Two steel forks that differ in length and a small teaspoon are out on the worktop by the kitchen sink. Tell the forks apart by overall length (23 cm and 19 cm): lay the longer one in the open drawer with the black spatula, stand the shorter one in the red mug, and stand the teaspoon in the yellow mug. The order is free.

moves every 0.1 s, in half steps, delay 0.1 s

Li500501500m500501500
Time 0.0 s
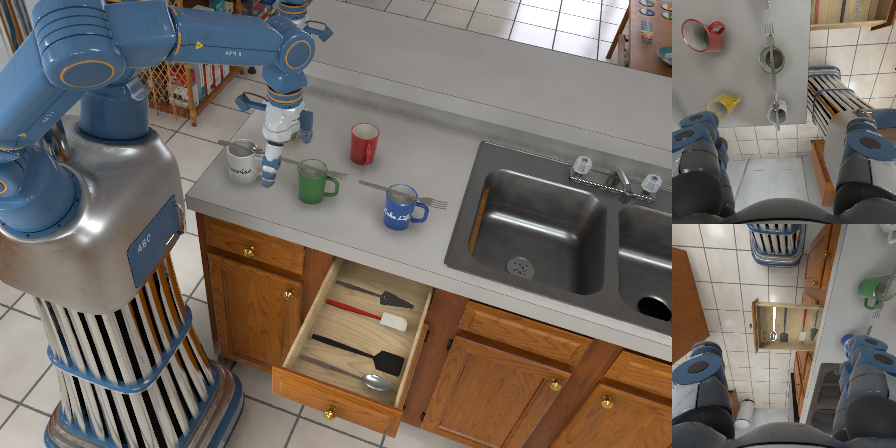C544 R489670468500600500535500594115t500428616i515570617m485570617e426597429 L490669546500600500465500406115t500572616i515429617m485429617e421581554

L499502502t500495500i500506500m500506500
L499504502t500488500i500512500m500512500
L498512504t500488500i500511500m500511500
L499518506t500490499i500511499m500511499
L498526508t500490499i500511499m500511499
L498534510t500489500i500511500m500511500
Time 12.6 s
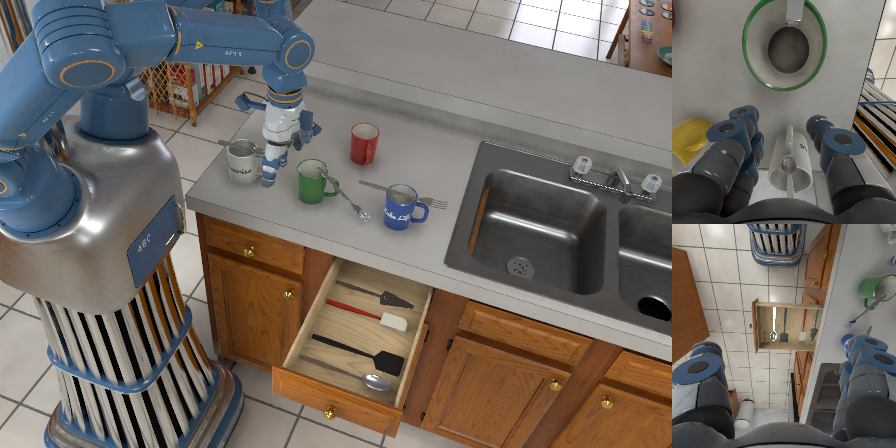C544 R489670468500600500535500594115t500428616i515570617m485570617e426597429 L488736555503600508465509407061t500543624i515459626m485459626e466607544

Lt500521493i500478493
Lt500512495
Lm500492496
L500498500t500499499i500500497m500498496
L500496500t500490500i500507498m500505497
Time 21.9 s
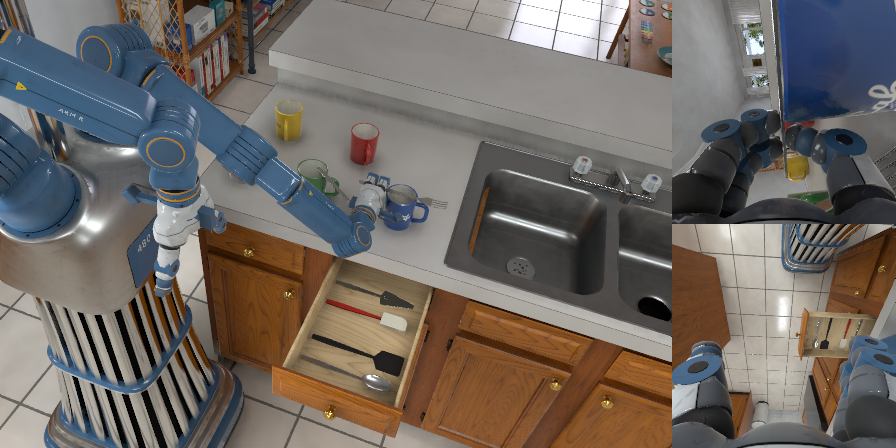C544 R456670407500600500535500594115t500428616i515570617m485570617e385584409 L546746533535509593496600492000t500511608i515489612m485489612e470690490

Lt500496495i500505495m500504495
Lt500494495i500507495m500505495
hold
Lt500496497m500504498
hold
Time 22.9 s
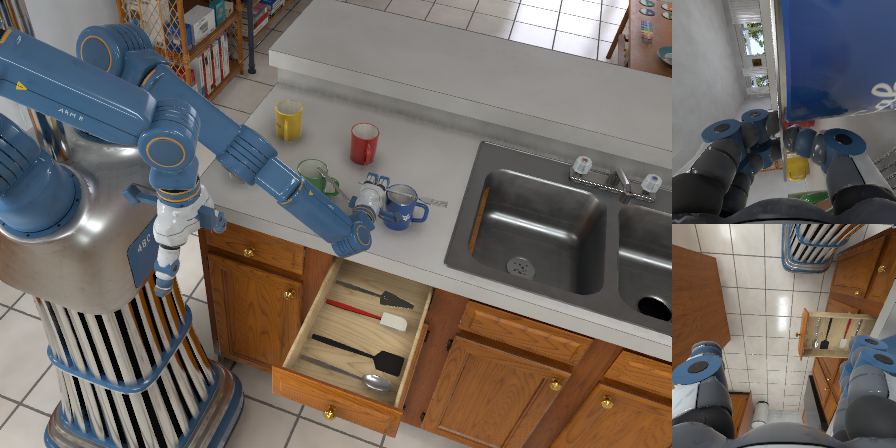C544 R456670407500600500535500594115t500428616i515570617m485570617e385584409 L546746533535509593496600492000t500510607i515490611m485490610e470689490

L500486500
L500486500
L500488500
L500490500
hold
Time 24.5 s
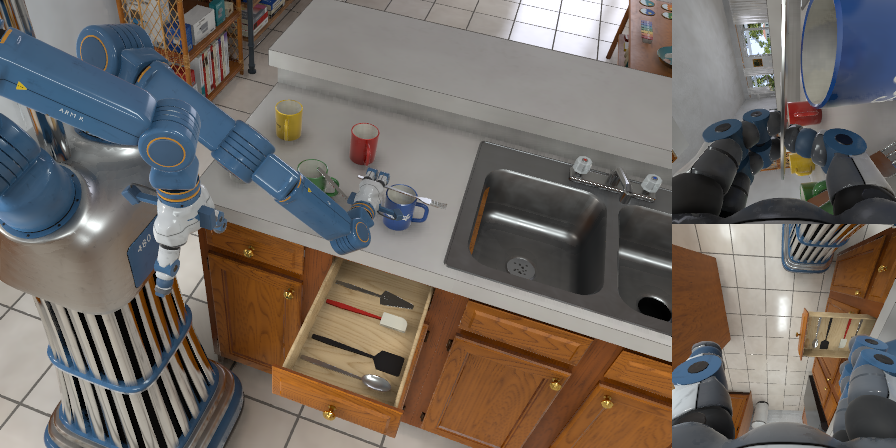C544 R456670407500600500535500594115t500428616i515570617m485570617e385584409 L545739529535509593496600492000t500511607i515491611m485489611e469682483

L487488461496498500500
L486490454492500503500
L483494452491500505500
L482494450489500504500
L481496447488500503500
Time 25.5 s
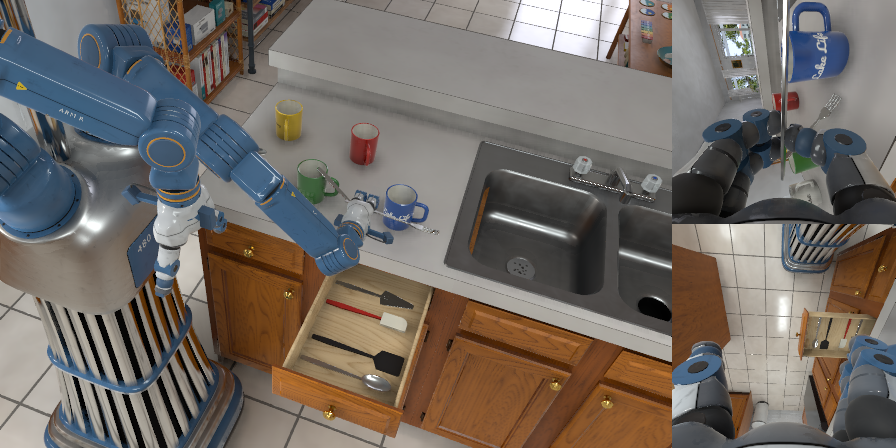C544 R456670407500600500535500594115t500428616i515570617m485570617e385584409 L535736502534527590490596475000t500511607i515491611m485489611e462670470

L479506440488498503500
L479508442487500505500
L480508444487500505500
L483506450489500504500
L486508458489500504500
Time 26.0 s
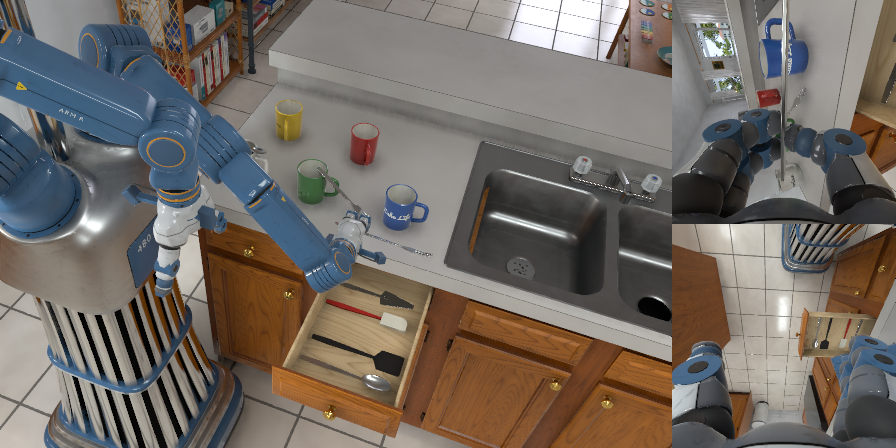C544 R456670407500600500535500594115t500428616i515570617m485570617e385584409 L530738485532539586486592464000t500511607i515491611m485490611e459669467

L488508468489500504500
L489506475492500503500
L492504483495500502500
L495502491496500500500
L499500497
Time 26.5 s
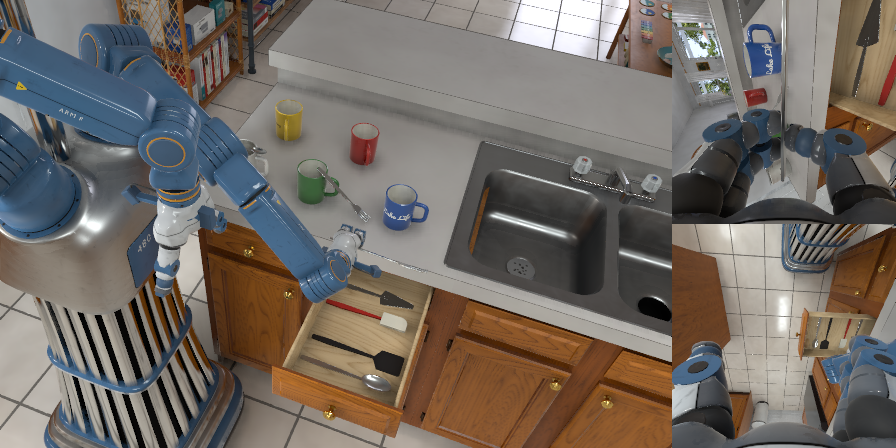C544 R456670407500600500535500594115t500428616i515570617m485570617e385584409 L527740477531546583483589457000t500511607i515491611m485490611e458669466

hold
hold
hold
R499504502e500506500 L498504499e505506504
R499516502e500518500 L498516499e505516504
R500528500e498530499 L500528500e502528501
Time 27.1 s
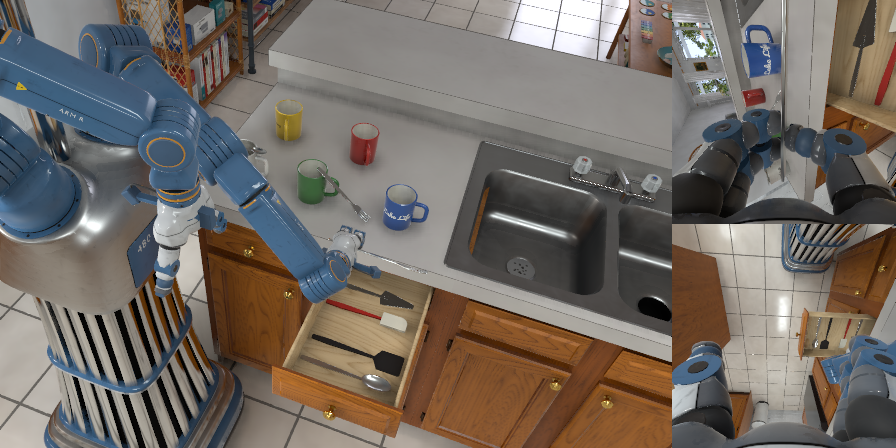C544 R456670407500600500535500594115t500428616i515570617m485570617e385584409 L526741476531547583483588456000t500511607i515491611m485490611e458669466

R498538499e500538500 L502536501e500540500
R498546499e501542498 L500546500e499548502
R500552500e503544497 L498552499e501554503
R500546500e503542499 L500546500e499548502
R499538502e500540500 L500540500e500542500
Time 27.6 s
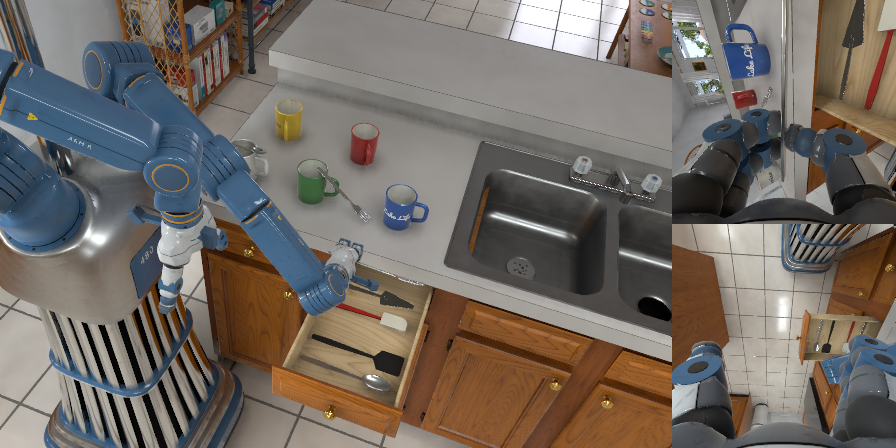C544 R456682407500600500535500594115t500428616i515570617m485570617e386595408 L527752476531547583483588456000t500511607i515491611m485490611e458681467

R497538501e498540499 L498538499i499503498m500507495e500540500
R498538499e497540501 L497536501e500538500
R500538500e499540502 L500538500e500538500
R500538500e499540502 L500540500e500540500
R498540499e500540500 L499540502e498542499
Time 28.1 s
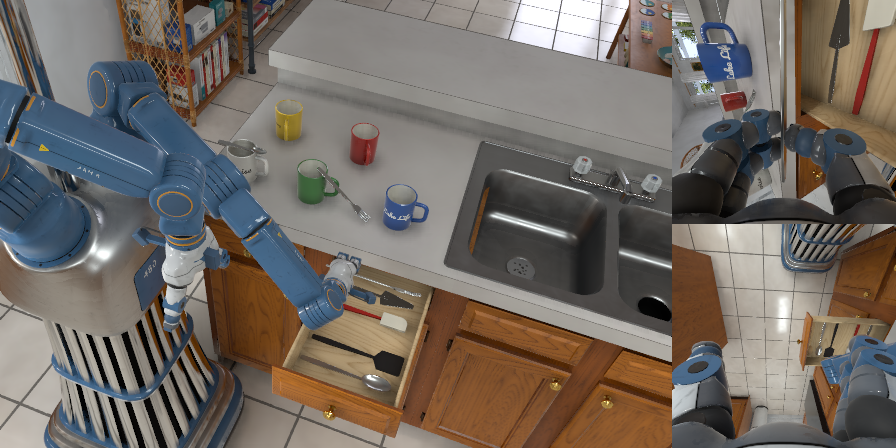C544 R456693407500600500535500594115t500428616i515570617m485570617e386606409 L527763476531547583483588456000t500511607i515491611m485490611e458692467

R497540501e500540500 L500538500e498542499
R499540502e500540500 L498538499e500540500
R500536500e500540500 L498538499e500538500
R500536500e498540499 L500536500e500538500
R497538501e500540500 L500538500e500540500
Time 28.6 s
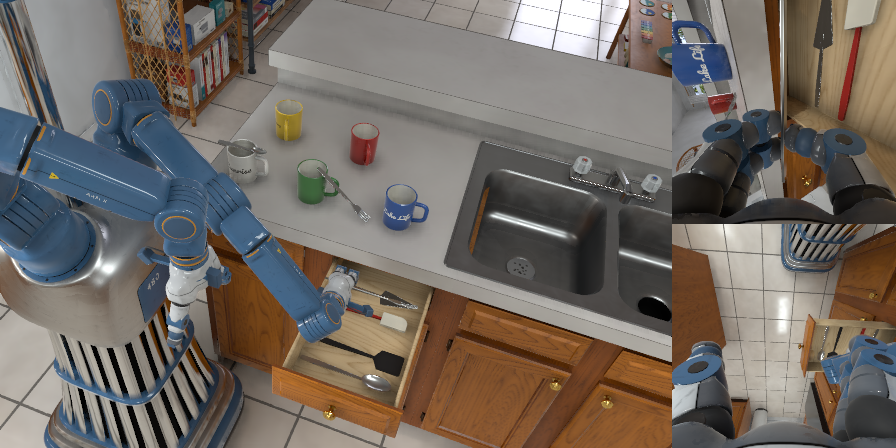C544 R456704407500600500535500594115t500428616i515570617m485570617e386617409 L527774476531547583483588456000t500511607i515491611m485490611e458703467

R497540501e500540500 L499538502e500540500
R500536500e499538502 L499536502e500536500
R500528500e497538503 L500528500e499526497
R500516500e495528502 L498516499e499516497
hold
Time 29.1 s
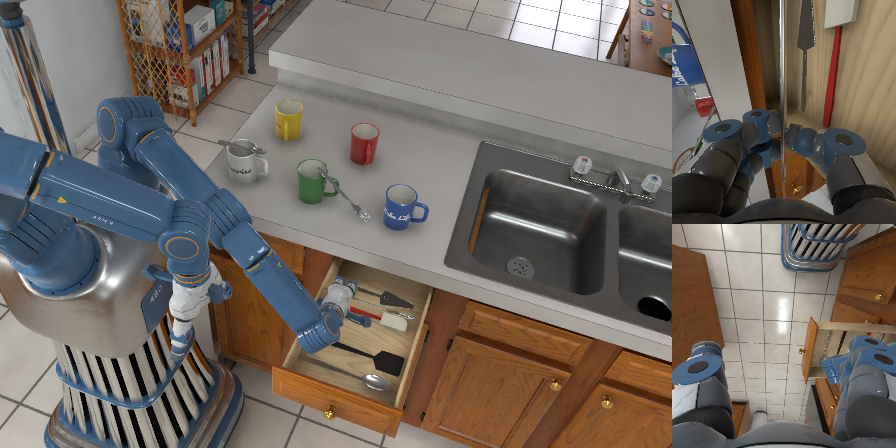C544 R456714407500600500535500594115t500428616i515570617m485570617e385628409 L527784477531547583483588456000t500511607i515491611m485490611e458713467

L500498500
hold
hold
hold
R497500501 L500504500497500501500
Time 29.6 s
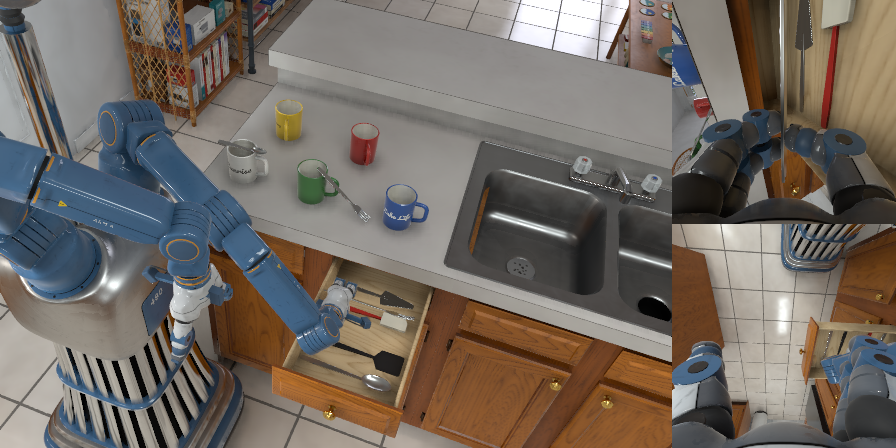C544 R456714407500600500535500594115t500428616i515570617m485570617e385629409 L527785477531547583483588456000t500511607i515491611m485490611e458713466

L500508500495500502500
L500516500489500504500
L500524500484500506500
L500530500481500507500
L500534500479500508500
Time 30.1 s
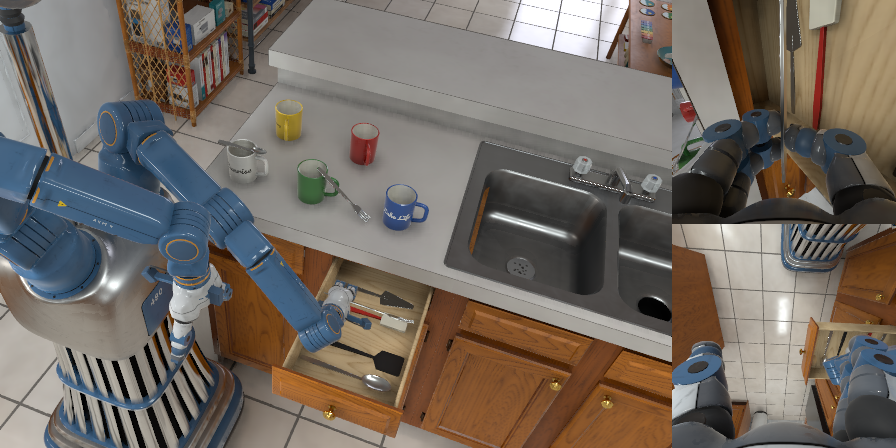C544 R456714407500600500535500594115t500428616i515570617m485570617e385629409 L527789477529554579480584449000t500511607i515491611m485490611e460712467

L499534502477500507500
L500532500477500507500
L500530500476500509500
L500532500476500509500
L500530500477500507500
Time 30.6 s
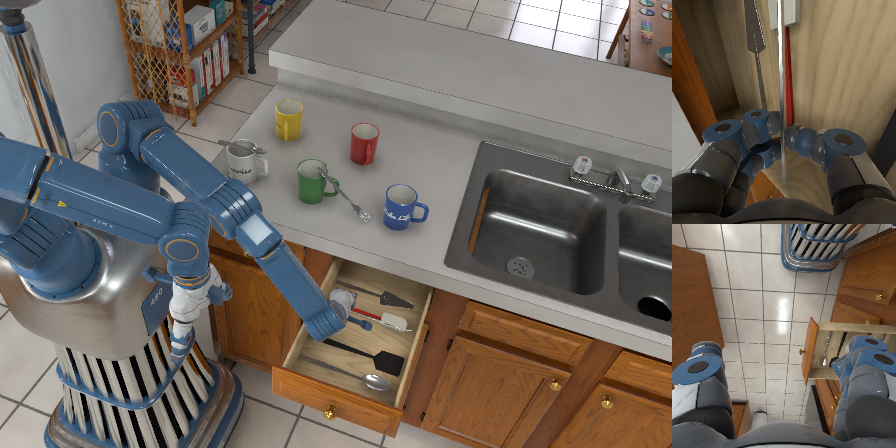C544 R456714407500600500535500594115t500428616i515570617m485570617e385629409 L527798477524572566474570433000t500511607i515490611m485490610e464708471

L499530502477500507500
L499524502479500508500
L499520502481500507500i500505497m500505496
L500514500487500505500
L500508500492500503500
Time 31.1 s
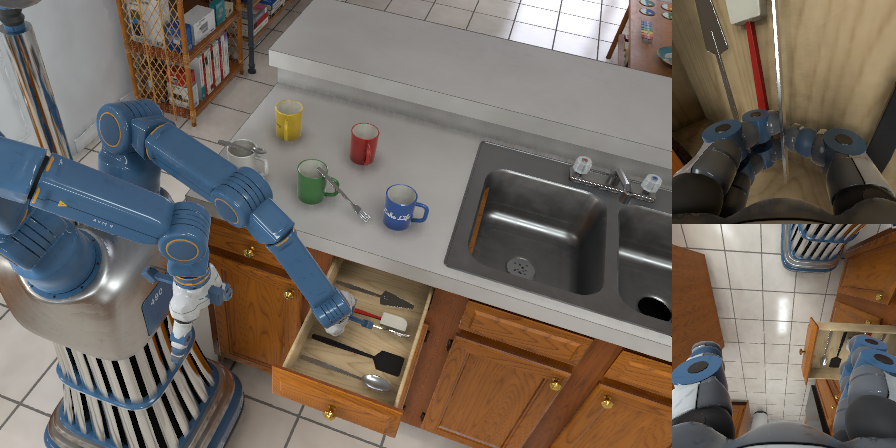C544 R456714407500600500535500594115t500428616i515570617m485570617e385629409 L527806477518585550470553421000t500511607i515490611m485491610e468705477

hold
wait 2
Lt500498498i500503498m500503498
Lt500500499i500501500m500501500
Lt500501500i500498498m500498498
Lt500501500i500496499m500497499
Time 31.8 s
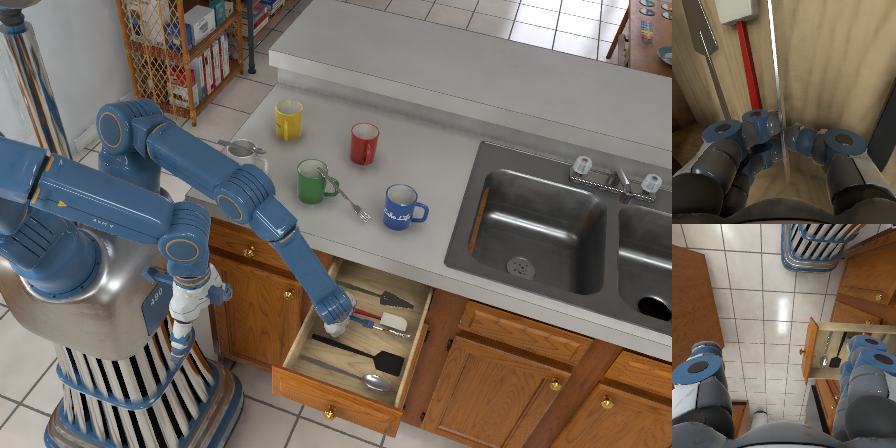C544 R456715407500600500535500594115t500428616i515570617m485570617e385629409 L527807477517587547469550419000t500512608i515490612m485490610e469705478

Lt500502500i500496499m500496499
Lt500503500i500497499m500496499
Lt500510500i500492499m500491500
Lt500510500
Lt500507500
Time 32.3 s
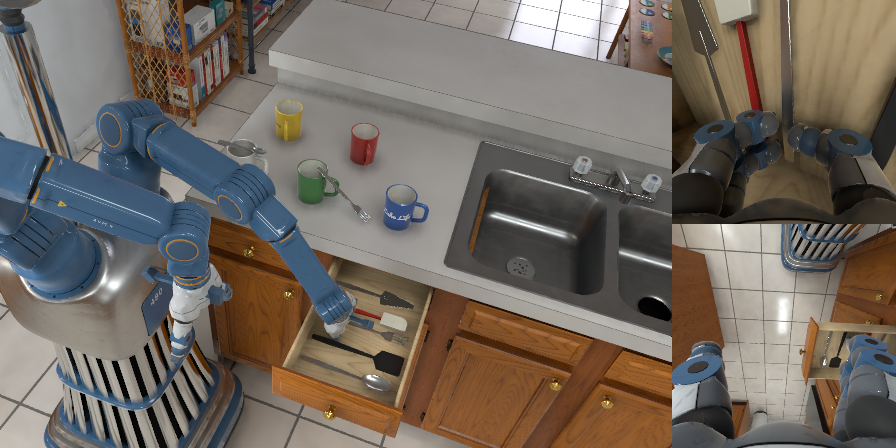C544 R456715407500600500535500594115t500428616i515570617m485570617e385629409 L527807477517587547469550419009t500516608i515485610m485485609e469705478

hold
hold
Lm500499500
Lm500499500
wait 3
L498498499
hold
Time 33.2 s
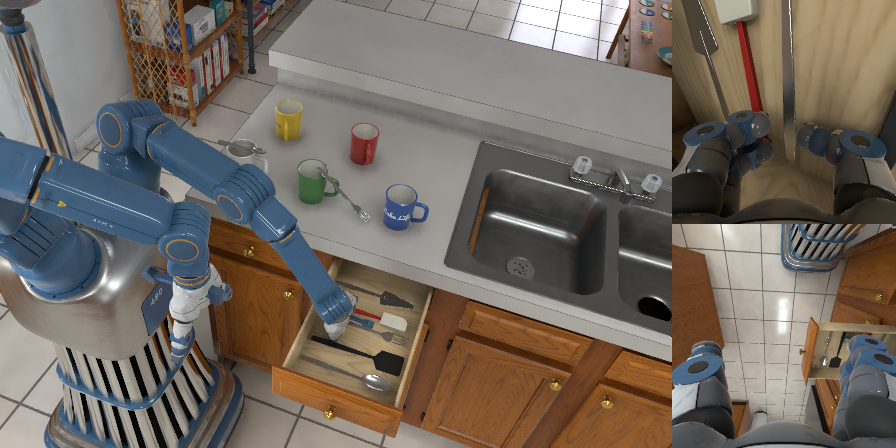C544 R456715407500600500535500594115t500428616i515570617m485570617e385629409 L527807477517587547469550419021t500523608i515479609m485479609e469705478

L500498500
hold
L500496500
L498492499
L497488497
L498482495
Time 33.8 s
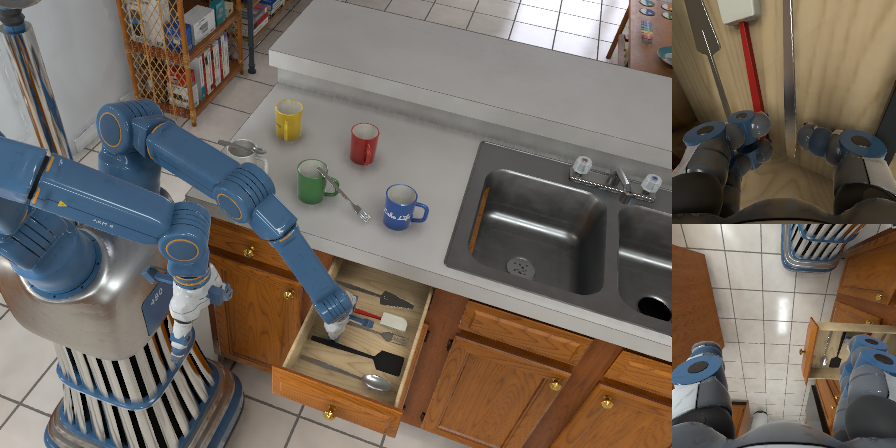C544 R456715407500600500535500594115t500428616i515570617m485570617e385629409 L527805477517587547469550419022t500523608i515479609m485479609e469704478

L496476494
L496472494
L496468494
L496466494
L497464497
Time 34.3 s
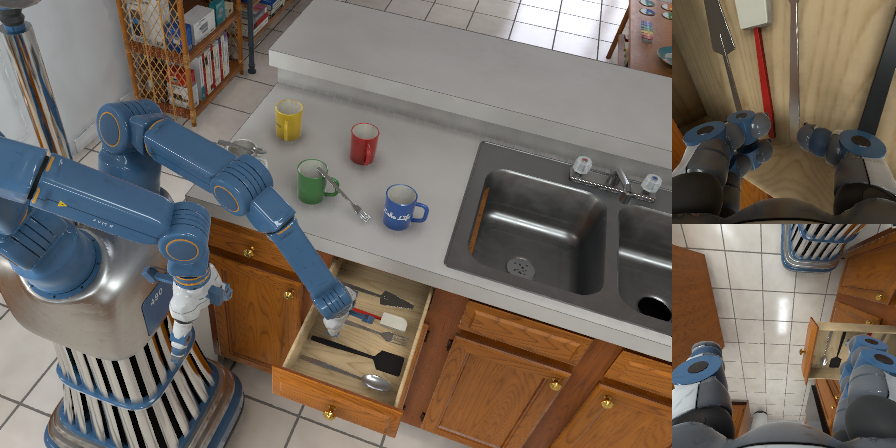C544 R456715407500600500535500594115t500428616i515570617m485570617e385629409 L526798475517587547469550419022t500523608i515479609m485479609e468698477

L496462498
L498468499
L498476499
L500486500
L500494500
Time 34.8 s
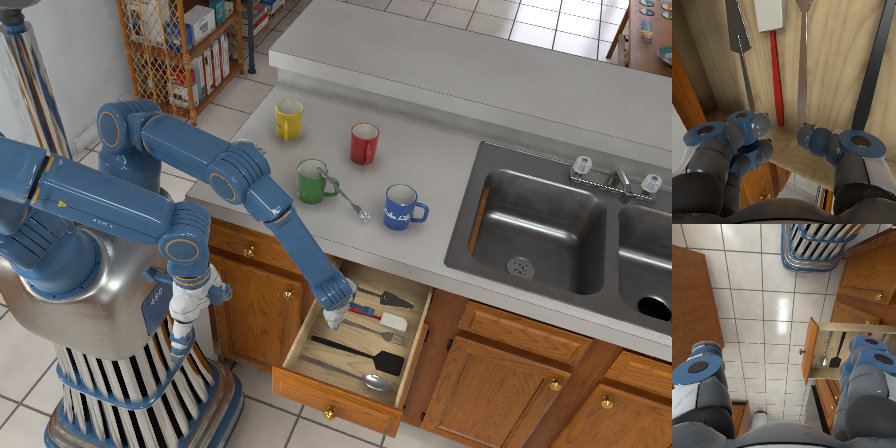C544 R456715407500600500535500594115t500428616i515570617m485570617e385629409 L525790474517587547469550419022t500523608i515479609m485479609e467690477

hold
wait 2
R500494500e500494500 L500494500e503494503
R500482500e500482500 L500482500e503482503
R499470502e500470500 L499470502e500470500
R497462501e500462500 L497462501e500462500
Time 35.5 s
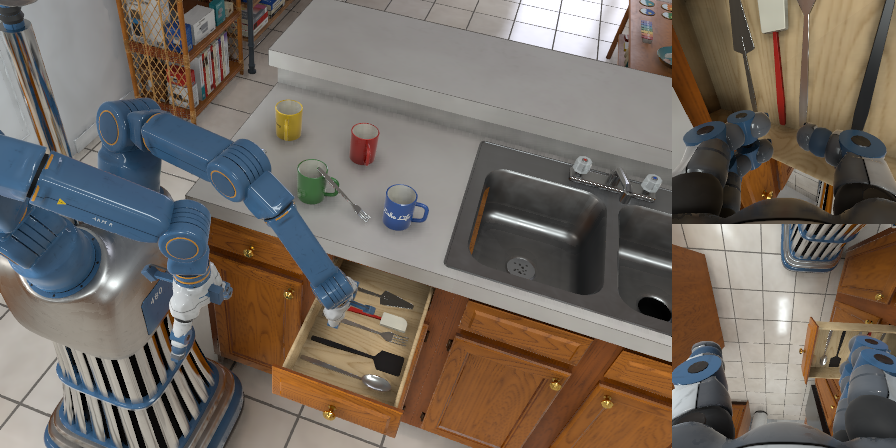C544 R456713407500600500535500594115t500428616i515570617m485570617e385627409 L526788474517587547469550419022t500523608i515479609m485479609e467688477

R498452499e499458502 L498452499e500454500
R500446500e497456503 L500446500e499450502
R499452502e497458501 L500452500e500454500
R499460502e500460500 L497460501e500460500
R500462500e500460500 L497462501e500460500
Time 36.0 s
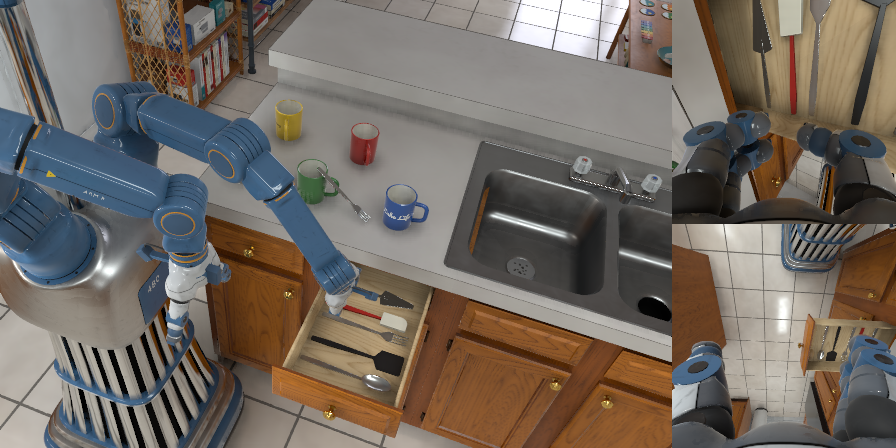C544 R456700407500600500535500594115t500428616i515570617m485570617e384616409 L526775474517587547469550419022t500523608i515479609m485479609e467675477

R500458500e500460500 L500458500e500460500
R498460499e500460500 L500460500e500462500
R498460499e500460500 L500460500e500462500
R499460502e500460500 L500460500e500460500
R499458502e500460500 L500458500e500458500
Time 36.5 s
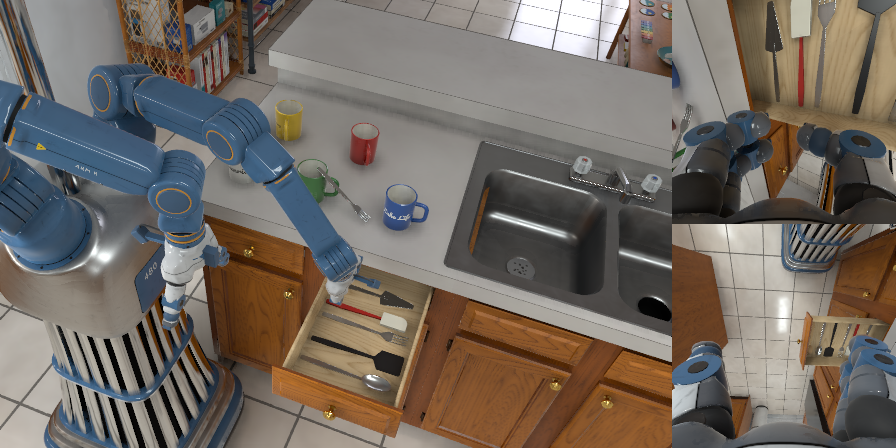C544 R456689407500600500535500594115t500428616i515570617m485570617e384605409 L525764474517587547469550419022t500523608i515479609m485479609e467664477

R500460500e500460500 L499460502e500460500
R500462500e501460498 L497462501e500462500
R500460500e500460500 L498460499e500460500
R498460499e500460500 L500460500e500460500
R497460501e500460500 L500460500e500460500
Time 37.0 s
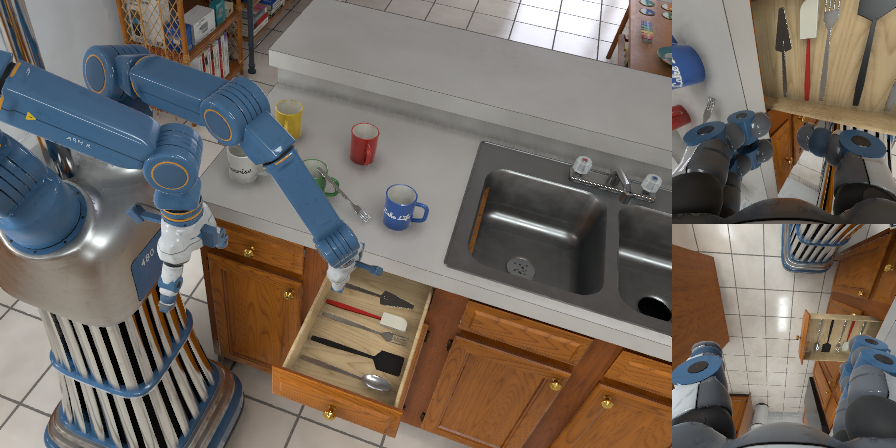C544 R456678407500600500535500594115t500428616i515570617m485570617e384594409 L525753474517587547469550419022t500523608i515479609m485479609e467653477

R499462502e501460498 L500462500e500462500
R500470500e505462498 L499472502e501470498
R500484500e503476497 L499484502
hold
hold
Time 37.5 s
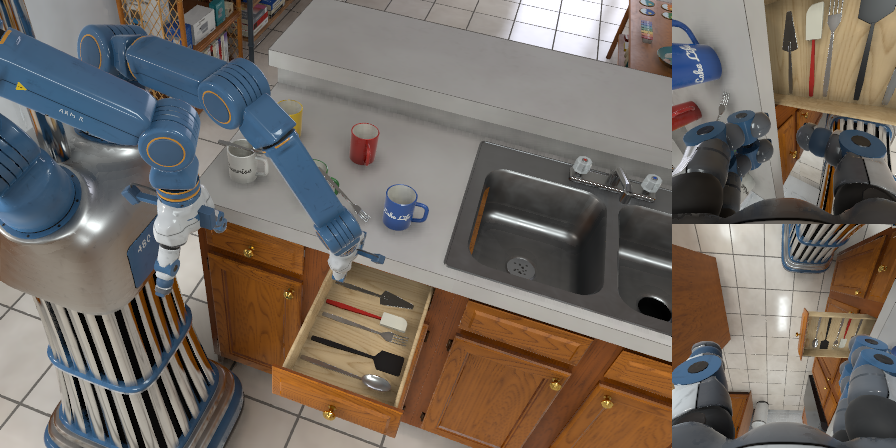C544 R456670407500600500535500594115t500428616i515570617m485570617e385584409 L525745474517587547469550419022t500523608i515479609m485479609e467645477

hold
hold
hold
L499498502
L498498504504502500500t500498499i501502499m500502499
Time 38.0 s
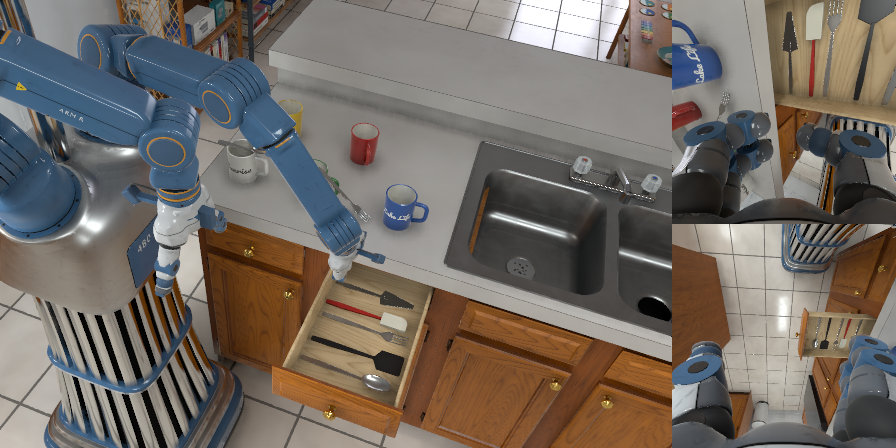C544 R456670407500600500535500594115t500428616i515570617m485570617e385584409 L525745474517587547469550419022t500523608i515479609m485479609e467645477

L496496509508502502500t500498500i501501500m500502500
L492494512510504502500t500498499i500501499
L492494518514506502500t500497498i500503499m500503499
L491496524519508502500t500500501i500500501m500501500
L489496528522508501500t500500501i500500501
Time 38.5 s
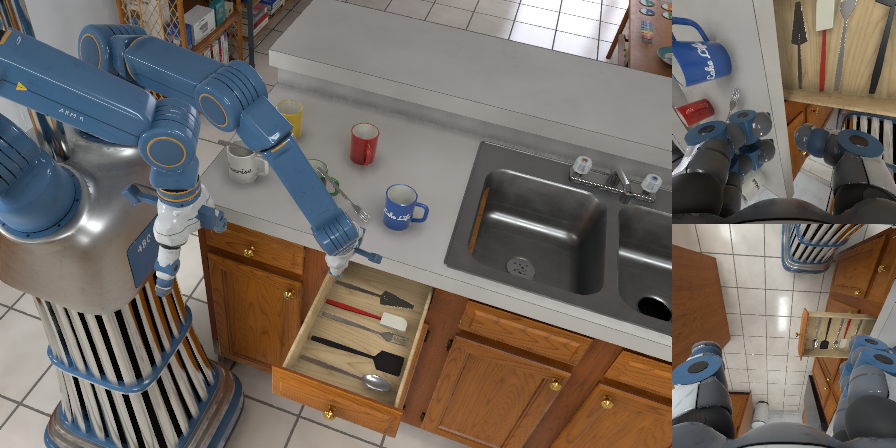C544 R456670407500600500535500594115t500428616i515570617m485570617e385584409 L524744478518582555465557426017t500520607i515481609m485481609e466645475

L487496532523508502500
L485496537527510504500
L482498543527510504500
L486500544528508502500
L486502544526508501500
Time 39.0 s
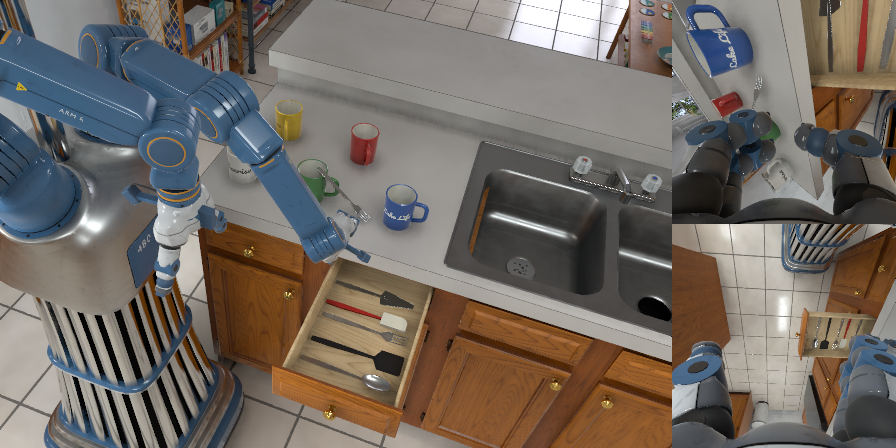C544 R456670407500600500535500594115t500428616i515570617m485570617e385584409 L520744488522567571458572444018t500521608i515481610m485481609e463648471

L488502545525510503500
L488502545527510504500
L488504545527510504500
L489506548527510504500
L491506547525510503500
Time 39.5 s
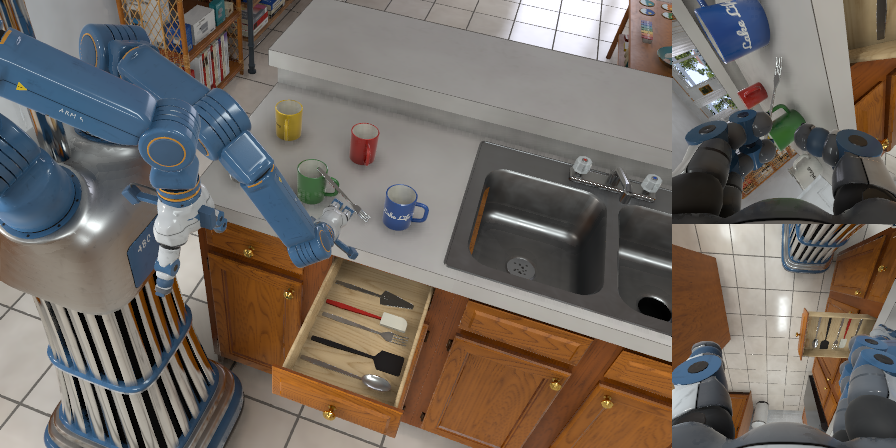C544 R456670407500600500535500594115t500428616i515570617m485570617e385584409 L517745500527549583452582468018t500521608i515481610m485481609e459654467

L494506546525510503500
L494508546527510504500
L494508546527508504500
L496508547525508503500
L499510546523508502500
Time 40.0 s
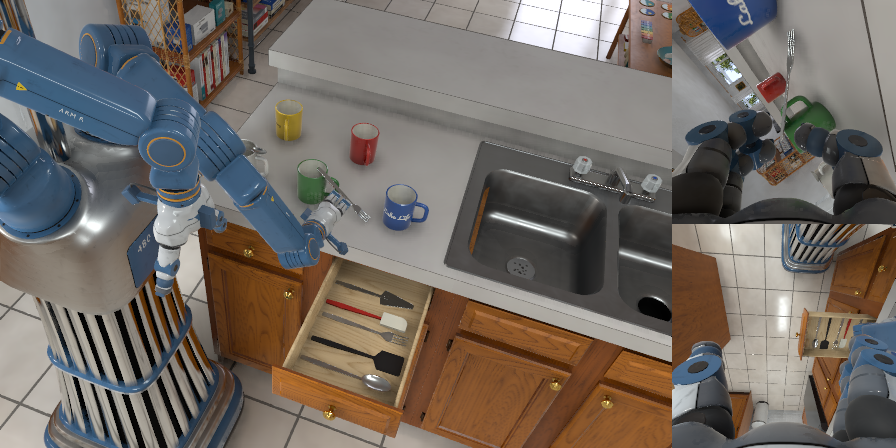C544 R456670407500600500535500594115t500428616i515570617m485570617e385584409 L516747513533528590447585493018t500521608i515481610m485481609e457665465

L499512544522508501500
L500512542517508501500e502534510
L504510539513506501500e508526515
L505510537508504502500e506524511
L507510532504502500500
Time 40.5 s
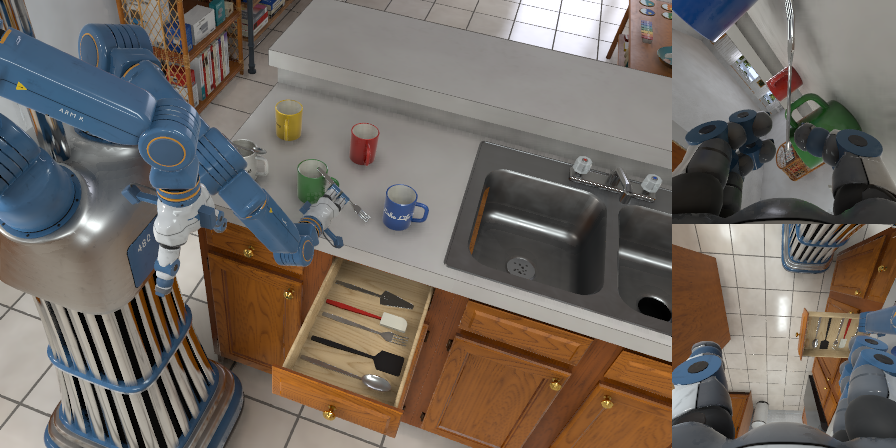C544 R456669407500600500535500594115t500428616i515570617m485570617e385584409 L516750525539513591446583511018t500521608i515481610m485481609e457675467

L508508526
L506506520502500501500
L504506515
L502502510
L501500507
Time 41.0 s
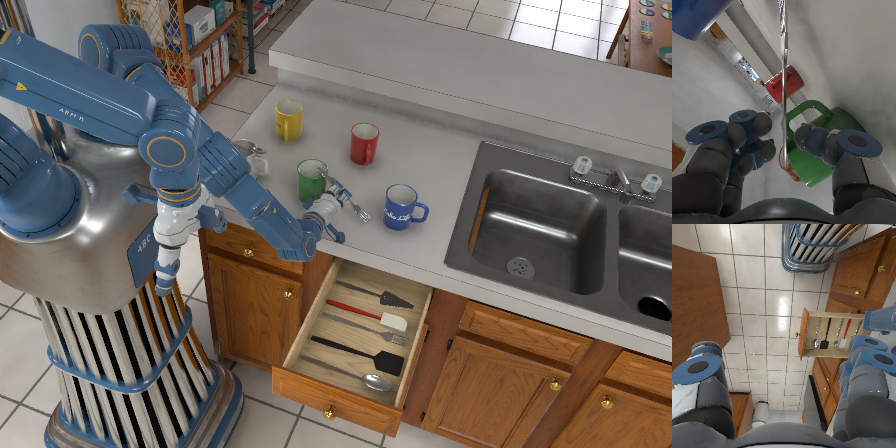C544 R456670407500600500535500594115t500428616i515570617m485570617e385584409 L518752531539512591446583513018t500521608i515481610m485481609e459679470

hold
hold
hold
L502500505
L504502511
L507502514
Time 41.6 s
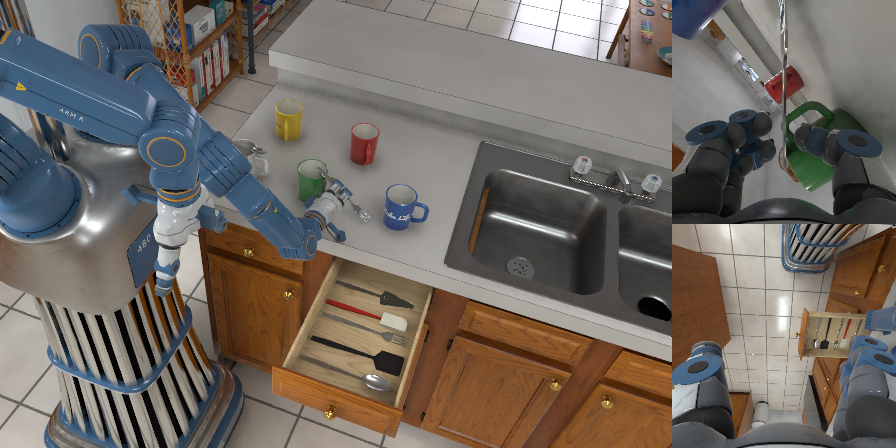C544 R456670407500600500535500594115t500428616i515570617m485570617e385584409 L519752532539512591446583513018t500521608i515481610m485481609e459680470

L508502517
L507502519
L506502520
L506502516
L504500511
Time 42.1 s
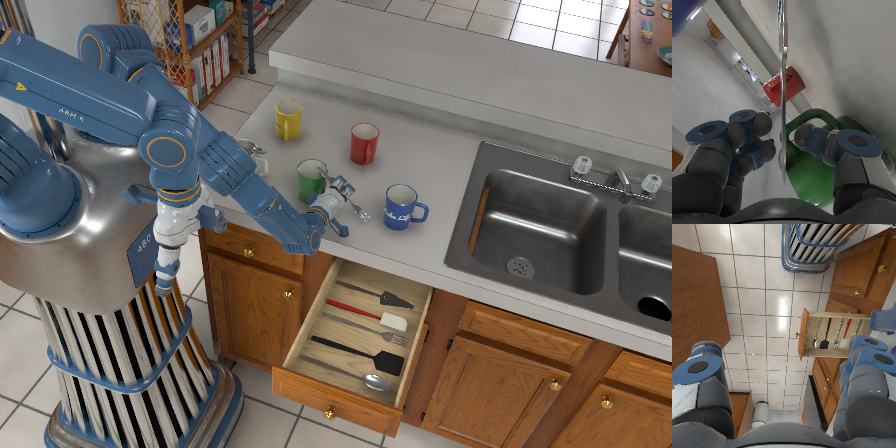C544 R456670407500600500535500594115t500428616i515570617m485570617e385584409 L521753537539512591446583513018t500521608i515481610m485481609e461681472

hold
L499500502
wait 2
Lt500497500i500503500m500502500
Lt500495500i500505500m500505500
Lt500495500i500505500
Lt500495500i500506500m500505500
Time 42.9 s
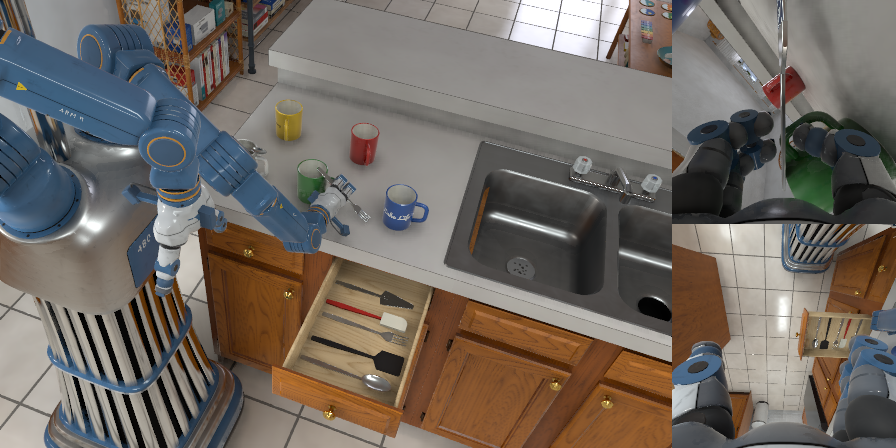C544 R456670407500600500535500594115t500428616i515570617m485570617e385584409 L521753538539512591446583513014t500519608i515482610m485482609e461682473

Lt500495500i500507502m500506502
Lt500495500i500507502m500506503
Lt500495500i500507500m500507501
Lt500497500i500501499m500502499
Lt500498497i500502497m500503496
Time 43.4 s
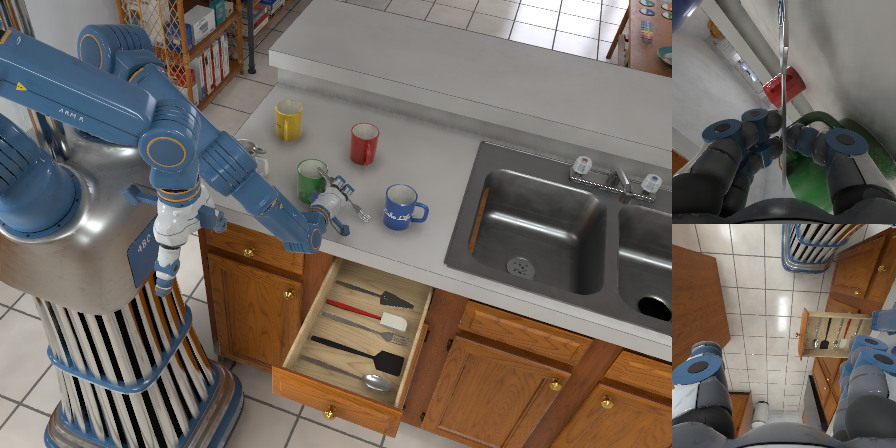C544 R456670407500600500535500594115t500428616i515570617m485570617e385584409 L521753538540512591446583513000t500512609i515490612m485489613e461682473

Lt500496495i500504496m500505495
Lt500495494i500506495m500507494
Lt500495496
Li500506497m500507496
Lm500506497
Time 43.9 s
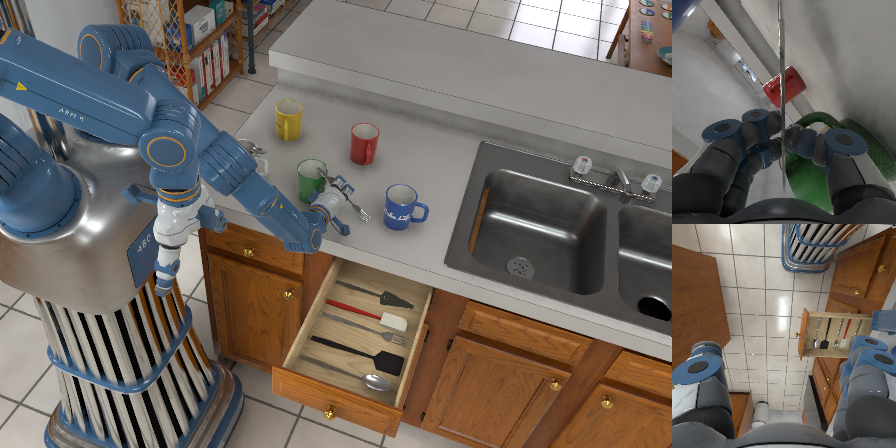C544 R456670407500600500535500594115t500428616i515570617m485570617e385584409 L521753538540512591446583513000t500511606i515490611m485489611e461682473

hold
hold
hold
L498500499
L499498497
L499496497
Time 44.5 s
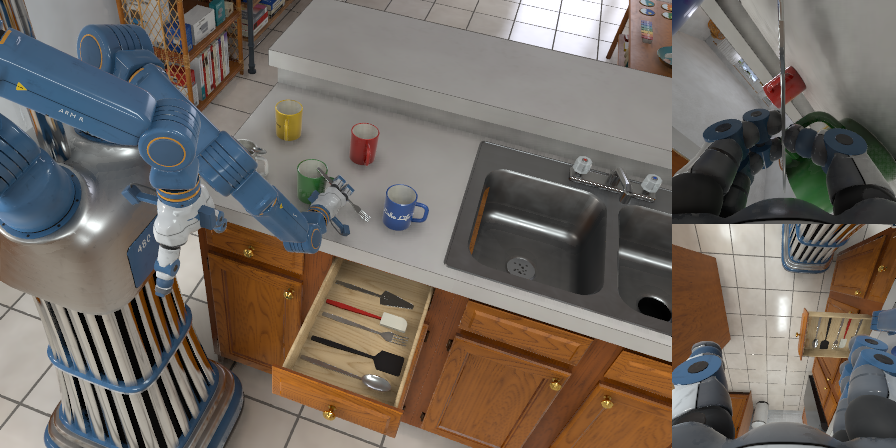C544 R456670407500600500535500594115t500428616i515570617m485570617e385584409 L521753538540512591446583513000t500511607i515491611m485489611e461681473

L500492496
L501488494
L501484494
L501480494
L503476495
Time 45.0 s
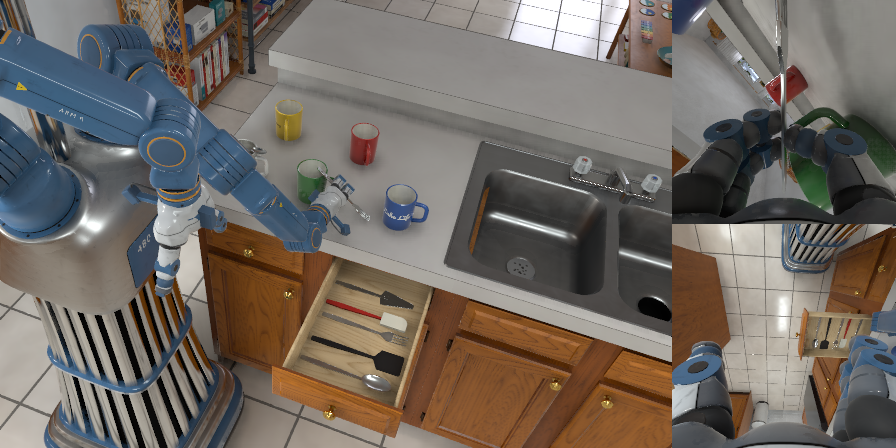C544 R456670407500600500535500594115t500428616i515570617m485570617e385584409 L521751536539512591446583513000t500511606i515491611m485490611e461679472

L502472496
L503466497502502501500
L503462499501504503500
L501460503502506505500
L502458505504506506500
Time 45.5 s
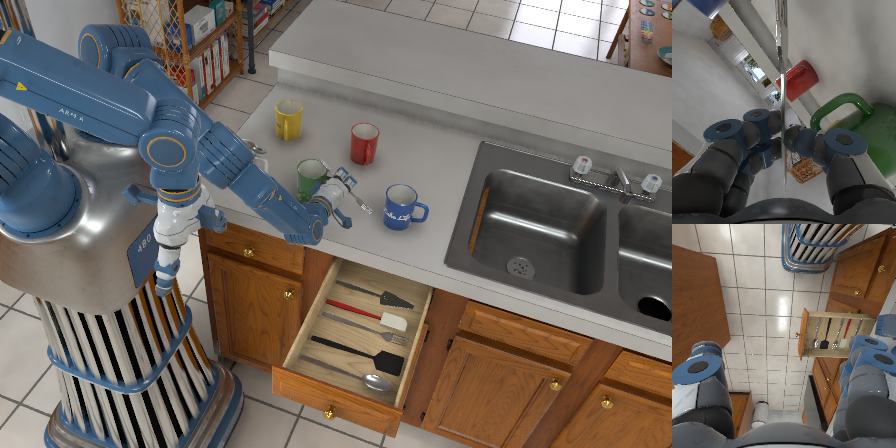C544 R456670407500600500535500594115t500428616i515570617m485570617e385584409 L522743535541512591445582514000t500511606i515491611m485490611e460672469

L505456509505508509500
L505456513506510511500
L503458517506512511500t500496498m500506496
L504458520508514512500
L505458522508514512500
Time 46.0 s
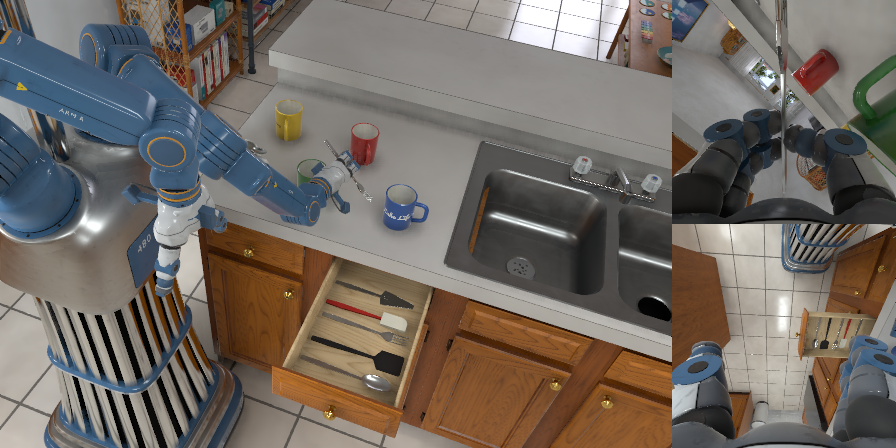C544 R456670407500600500535500594115t500428616i515570617m485570617e385584409 L523731538548512587439576523000t500511607i515491611m485490611e457664465

L507460528508514512500
L508462530507514514500
L508466535507512514500e495492496
L511466538508512512500e498504499
L511468543508514512500e496516498
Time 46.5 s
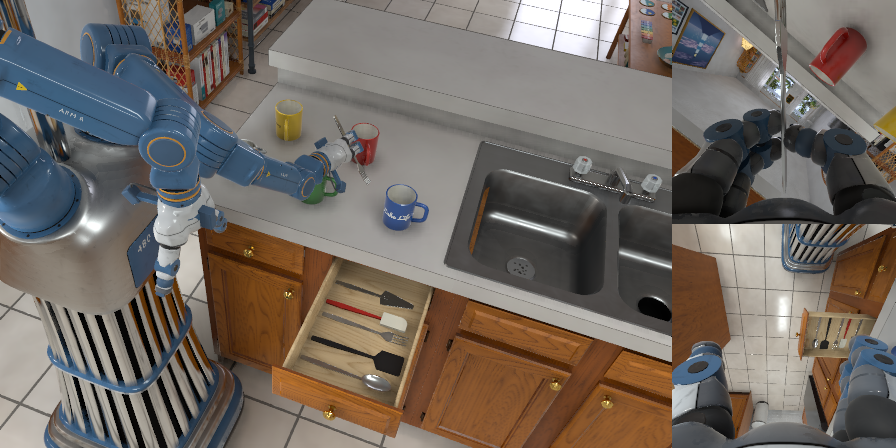C544 R456670407500600500535500594115t500428616i515570617m485570617e385584409 L526721546557513581434566536000t500511607i515491611m485490611e454661462

L509472546507514514500e505512504
L510474551507512514500e526490521
L510476553507514514500e541470535
Re501498498 L513482557507514514500e552458550
L515488558507514514500e560448565
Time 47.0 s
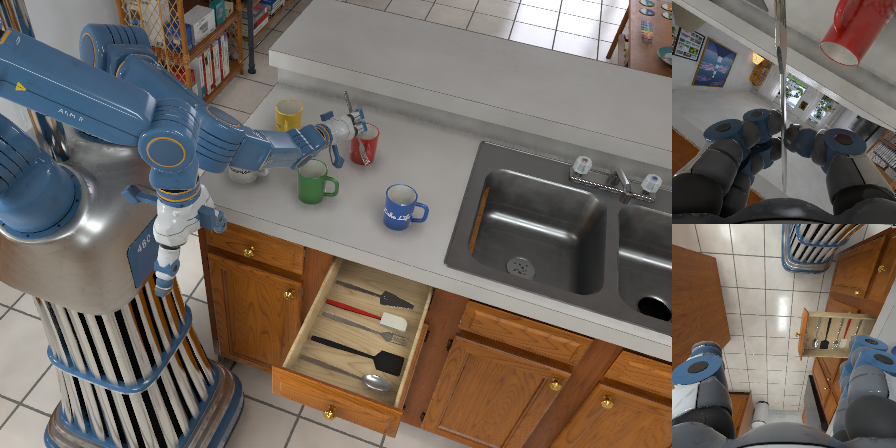C544 R456669407500600500535500594115t500428616i515570617m485570617e385584409 L529713559565515574432554549000t500511607i515491611m485490611e459660466

L516490560507514514500e562442580
L517492563508516512500e561444592
L516494565506516511500e554450598
L515500567505514513500e544458600
L517502568506512511500t500497498i500506496e537468601
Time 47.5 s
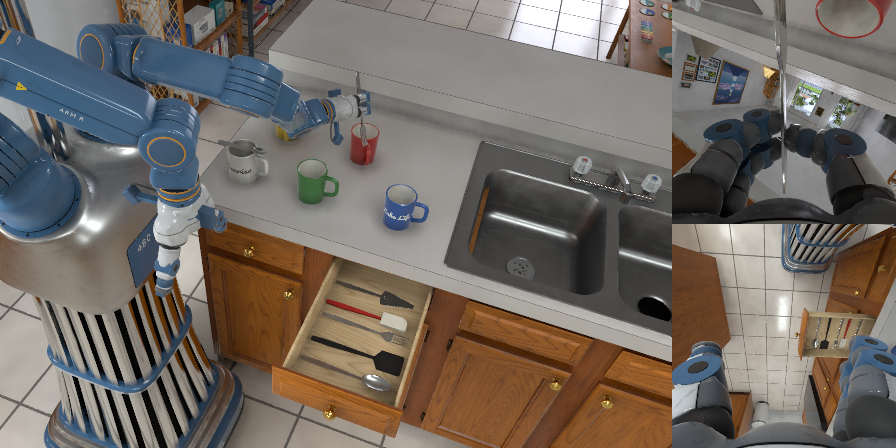C544 R456669407500600500535500594115t500428616i515570617m485570617e385584409 L533711576572519566433542561000t500511607i515491611m485490611e475646488

L516504565507510510500
L514504560505508509500e520492571
R498500499 L511508552503508508500e515490571
L511508547502506505500
L509506542
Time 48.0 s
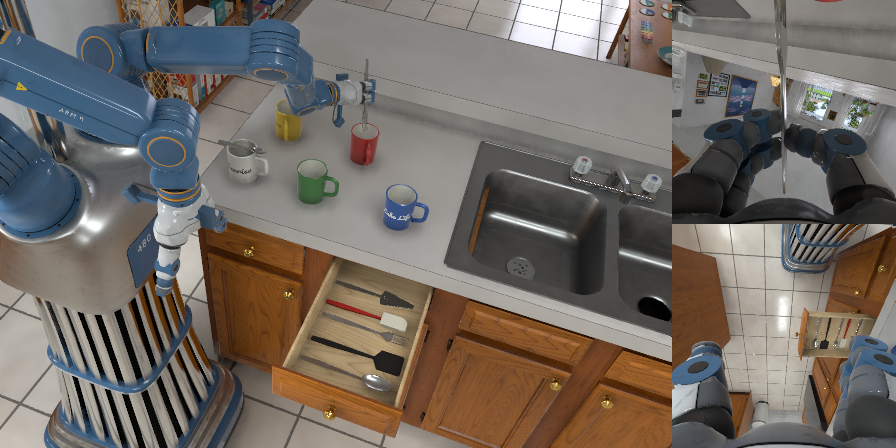C544 R456669407500600500535500594115t500428616i515570617m485570617e385584409 L538712593576523561435532569000t500511607i515491612m485490611e482641511

L507506536
L504504529
L503504521
L503504512500502500500
L501502507
